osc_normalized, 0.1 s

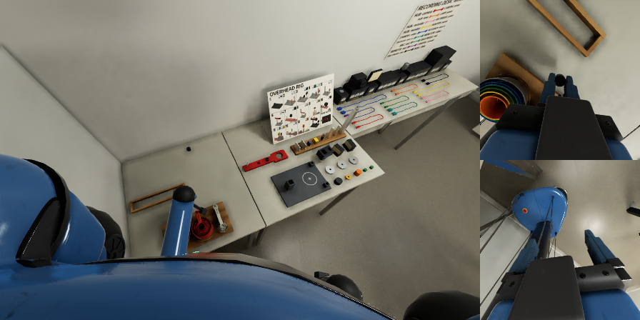R 123 -215 174, 0 0 -100, 0 -100 0, 94. L 337 325 63, 13 28 -95, 91 -42 0, 21. Base. Head 12 58. Camera 98 14 927, 52 11 -85, 21 -98 0

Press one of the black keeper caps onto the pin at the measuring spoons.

[0.000, 0.000, 0.000, 0.000, 0.000, 0.000, -1.00, 0.011, -0.056, 0.123, 0.000, 0.000, 0.000, 1.00, 0.000, 0.000, 0.000, 0.000, 0.000]
